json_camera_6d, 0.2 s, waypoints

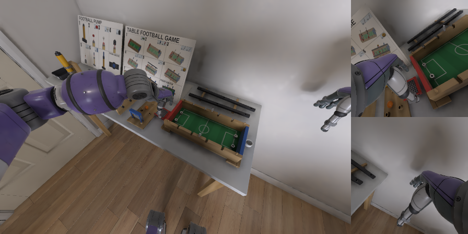R 491 -6 390, 0 62 78, 50 -68 54, 96, tips 15 -12 123, 21 106 124, 4 106 125, -13 107 122. L -45 -36 543, 0 62 78, -51 68 -54, 51, tips 15 -1 125, 15 -92 125, 7 -44 74, -10 -40 66. Base. Head 14 52. Camera 1236, 0 -62 -78
{"right": {"position": [0.491, -0.006, 0.390], "rotation": [-0.865, -0.393, 0.313, 0.502, -0.677, 0.538], "gripper": 0.096, "thumb": [0.015, -0.012, 0.123], "index": [0.021, 0.106, 0.124], "middle": [0.004, 0.106, 0.125], "ring": [-0.013, 0.107, 0.122]}, "left": {"position": [-0.045, -0.036, 0.543], "rotation": [0.863, 0.398, -0.313, -0.506, 0.676, -0.536], "gripper": 0.051, "thumb": [0.015, -0.001, 0.125], "index": [0.015, -0.092, 0.125], "middle": [0.007, -0.044, 0.074], "ring": [-0.010, -0.040, 0.066]}, "base": [0.000, 0.000, 0.000], "head": [0.248, 0.901]}

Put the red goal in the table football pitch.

{"right": {"position": [0.491, -0.006, 0.391], "rotation": [-0.866, -0.390, 0.314, 0.501, -0.678, 0.538], "gripper": 0.096, "thumb": [0.015, -0.012, 0.123], "index": [0.021, 0.106, 0.124], "middle": [0.004, 0.106, 0.125], "ring": [-0.013, 0.107, 0.122]}, "left": {"position": [-0.045, -0.029, 0.552], "rotation": [0.865, 0.395, -0.310, -0.502, 0.677, -0.538], "gripper": 0.051, "thumb": [0.015, -0.001, 0.125], "index": [0.015, -0.091, 0.125], "middle": [0.007, -0.043, 0.074], "ring": [-0.010, -0.040, 0.066]}, "base": [0.000, 0.000, 0.000], "head": [0.248, 0.900]}
